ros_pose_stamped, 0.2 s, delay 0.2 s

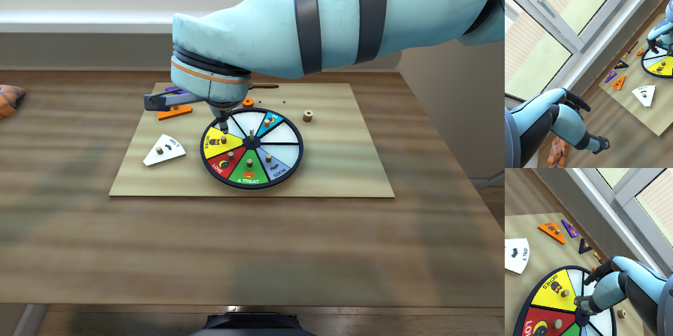R 561 54 868, 0 0 -100, 100 3 0, 13, tips 13 21 105, 13 58 106, 5 37 62. L 470 335 1021, 0 0 -100, -100 7 1, 36, tips 13 -6 105, 13 -72 105, 5 -36 62. Base. Head 0 35. Camera 268 2 1155, 54 0 -84, 0 -100 0
right_pose: {position: {x: 0.5614, y: 0.0543, z: 0.8681}, orientation: {x: -0.697, y: -0.717, z: 0.002, w: 0.001}}
right_gripper: {position: 0.0134}
right_thumb: {thumb_x: 0.0129, thumb_y: 0.0211, thumb_z: 0.1047}
right_index: {index_x: 0.0132, index_y: 0.0575, index_z: 0.1060}
right_middle: {middle_x: 0.0051, middle_y: 0.0367, middle_z: 0.0621}
left_pose: {position: {x: 0.4696, y: 0.3349, z: 1.0207}, orientation: {x: 0.681, y: -0.732, z: -0.002, w: 0.001}}
left_gripper: {position: 0.0357}
left_thumb: {thumb_x: 0.0129, thumb_y: -0.0057, thumb_z: 0.1046}
left_index: {index_x: 0.0134, index_y: -0.0716, index_z: 0.1053}
left_middle: {middle_x: 0.0050, middle_y: -0.0364, middle_z: 0.0616}
base: {forward: 0.0000, left: 0.0000, turn_left: 0.000}
head: {pan: 0.001, tilt: 0.619}

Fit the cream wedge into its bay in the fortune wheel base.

right_pose: {position: {x: 0.5615, y: 0.0392, z: 0.8791}, orientation: {x: -0.697, y: -0.717, z: 0.003, w: 0.001}}
right_gripper: {position: 0.0137}
right_thumb: {thumb_x: 0.0130, thumb_y: 0.0208, thumb_z: 0.1047}
right_index: {index_x: 0.0132, index_y: 0.0577, index_z: 0.1059}
right_middle: {middle_x: 0.0047, middle_y: 0.0370, middle_z: 0.0615}
left_pose: {position: {x: 0.4762, y: 0.3216, z: 1.0108}, orientation: {x: 0.669, y: -0.743, z: -0.003, w: 0.002}}
left_gripper: {position: 0.0199}
left_thumb: {thumb_x: 0.0139, thumb_y: -0.0205, thumb_z: 0.1037}
left_index: {index_x: 0.0142, index_y: -0.0552, index_z: 0.1044}
left_middle: {middle_x: 0.0060, middle_y: -0.0364, middle_z: 0.0603}
base: {forward: 0.0000, left: -0.0001, turn_left: 0.000}
